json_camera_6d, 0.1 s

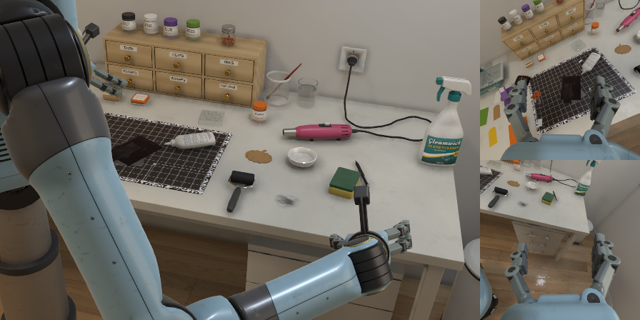R 238 138 1050, 26 -7 96, 96 -13 -26, 104. L -341 -213 1450, 33 5 94, 77 57 -30, 104. Camera 906, 4 -84 -55
{"right": {"position": [0.238, 0.138, 1.050], "rotation": [-0.142, -0.989, -0.030, 0.956, -0.129, -0.262], "gripper": 0.104}, "left": {"position": [-0.341, -0.213, 1.450], "rotation": [0.551, -0.821, -0.147, 0.766, 0.568, -0.302], "gripper": 0.104}}

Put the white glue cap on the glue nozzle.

{"right": {"position": [0.238, 0.138, 1.050], "rotation": [-0.142, -0.989, -0.030, 0.956, -0.129, -0.262], "gripper": 0.104}, "left": {"position": [-0.341, -0.212, 1.451], "rotation": [0.551, -0.821, -0.147, 0.766, 0.568, -0.302], "gripper": 0.064}}
